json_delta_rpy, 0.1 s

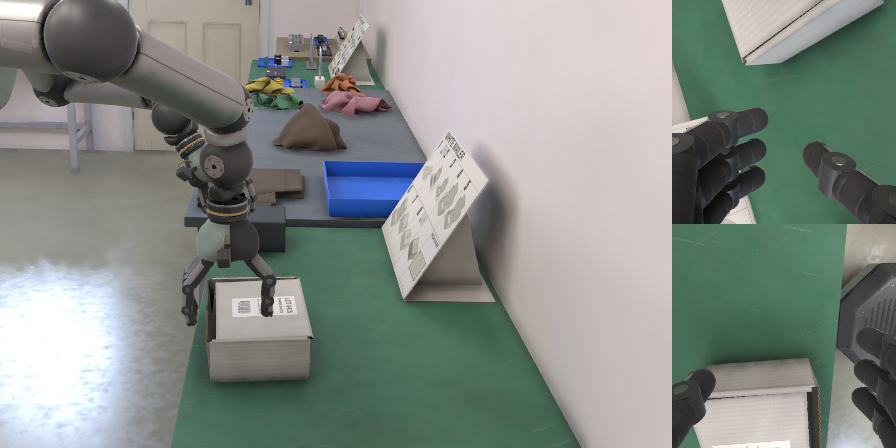R 506 -210 176, 1 0 -100, -100 -5 -1, 95, tips 0 -57 145, 23 56 147, 0 56 147, -23 55 147. L 499 231 172, 57 -29 -77, -69 34 -64, 24, tips 0 22 145, 23 -20 146, 0 -20 147, -23 -20 147. Base. Camera 567 -1406 758, 8 93 -35, 100 -7 4

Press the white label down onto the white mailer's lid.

{"right": {"position": {"x": -5.1, "y": -18.9, "z": 3.6}, "grip": 0.76}, "left": {"grip": 0.20}}
